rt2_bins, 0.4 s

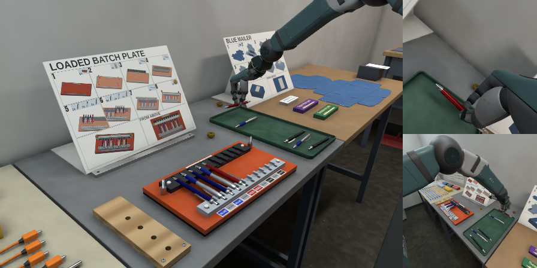R -39 -717 64, -2 1 -100, -13 -99 -1, 0, tips 15 36 124, 16 57 126, 6 44 69. Base. Camera 930 -78 460, -69 -58 -42, -66 75 5

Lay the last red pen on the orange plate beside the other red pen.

0 183 162 152 156 84 67 254 128 128 128 128 128 128 128 128 128 128 128 128
